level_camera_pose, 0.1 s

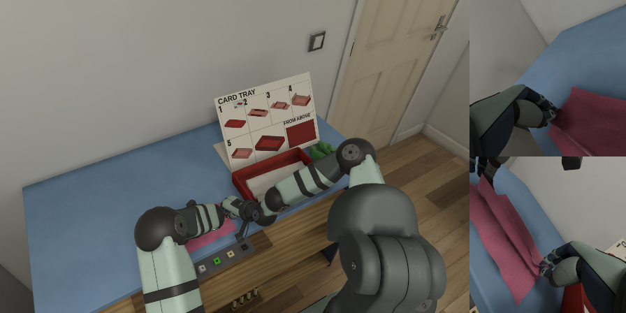R -24 872 592, -19 96 19, -68 -27 68, 0, tips 13 39 101, 18 47 104, 4 50 104, -11 46 102. L -216 867 482, -7 98 21, 99 4 15, 0, tips 14 -40 103, 18 -44 105, 4 -44 104, -11 -39 102. Base. Camera 911, 0 71 71, 100 0 0
R494718398481596519432473568000t500500500i500500500m500500500r500500500 L446717371493598521599504515000t500500500i500500500m500500500r500500500 B500500500

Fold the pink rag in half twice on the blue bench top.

R495720396479596520432471568000t501507497i499493497m500499499r500501500 L447719368492597522598504517000t501486493i498512495m499502499
